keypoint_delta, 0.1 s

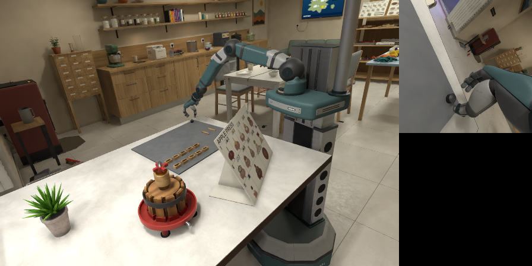R -115 595 1602, 9 98 19, -91 0 42, 42, tips 15 19 124, 24 75 125, 7 75 125. Base. Camera 656, -4 42 91, 100 9 0

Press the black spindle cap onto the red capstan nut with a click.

R500500499504501499496501503t500500500i500499501m500500500 B500500500
